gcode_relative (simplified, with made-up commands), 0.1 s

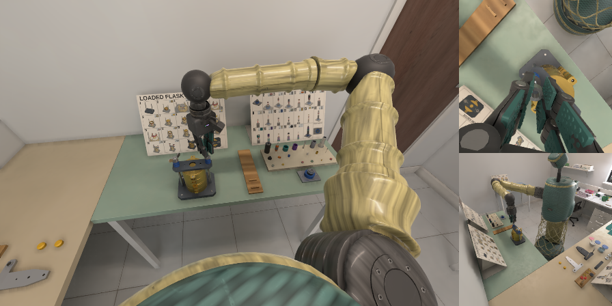R 572 -240 1002, -1 0 -100, -11 99 0, 15. Base. Head -33 44. Camera 119 -46 1449, 60 -40 -70, -55 -83 0

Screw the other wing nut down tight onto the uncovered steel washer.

G91 G1 X-0.2 Y-0.5 Z-2.7 A-0.3 B-0.1 C0.0 S0.2
M100 (base) 0.1 0.0 0.0
